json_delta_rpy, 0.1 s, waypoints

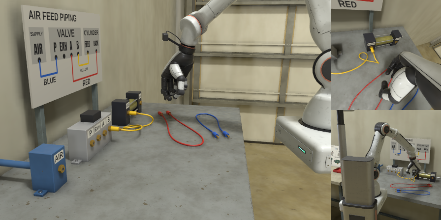R 528 -269 963, -3 40 -92, 44 -82 -37, 12, tips 24 43 155, 25 90 157, 9 62 105, -14 57 94, -30 56 84. Camera 588 891 1232, -2 -97 -26, -100 2 1

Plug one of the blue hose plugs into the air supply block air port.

{"arm": {"position": {"x": -16.8, "y": 4.4, "z": -2.6}, "rotation": {"roll": 2.0, "pitch": -0.5, "yaw": 6.4}, "grip": 0.08, "thumb": {"thumb_x": 0.0, "thumb_y": 0.1, "thumb_z": 0.1}, "index": {"index_x": -0.1, "index_y": -0.1, "index_z": 0.0}, "middle": {"middle_x": -0.1, "middle_y": -0.6, "middle_z": -0.6}, "ring": {"ring_x": -0.1, "ring_y": -0.5, "ring_z": -0.5}, "little": {"little_x": 0.2, "little_y": 0.2, "little_z": -0.6}}}
